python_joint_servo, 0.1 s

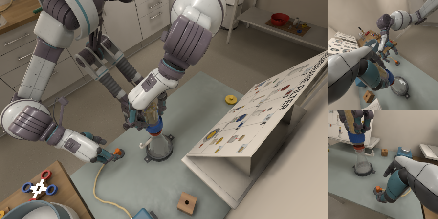R joints 4 44 49 124 73 -79 22, 484 -539 924, 11 41 -90, 97 -25 0, 42, tips 21 15 153, 22 101 154, 9 54 93. L joints 125 -11 -85 63 120 -70 -49, 616 -414 1071, 0 0 -100, 50 87 0, 39, tips 21 -28 153, 30 -86 154, 6 -89 154. Torso joints 401. Camera 848 -641 1525, -37 47 -80, 86 51 -9
right.servo_j([0.069, 0.775, 0.859, 2.171, 1.276, -1.380, 0.390])
right.gripper.move(0.042)
right.move_thumb(0.021, 0.015, 0.153)
right.move_index(0.022, 0.101, 0.154)
right.move_middle(0.009, 0.054, 0.093)
left.servo_j([2.181, -0.185, -1.481, 1.108, 2.089, -1.228, -0.854])
left.gripper.move(0.039)
left.move_thumb(0.021, -0.028, 0.153)
left.move_index(0.030, -0.086, 0.154)
left.move_middle(0.006, -0.089, 0.154)
torso.move(0.401)

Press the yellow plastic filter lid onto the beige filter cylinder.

left.gripper.move(0.051)
left.move_thumb(0.021, -0.021, 0.153)
left.move_index(0.030, -0.094, 0.154)
left.move_middle(0.006, -0.096, 0.154)
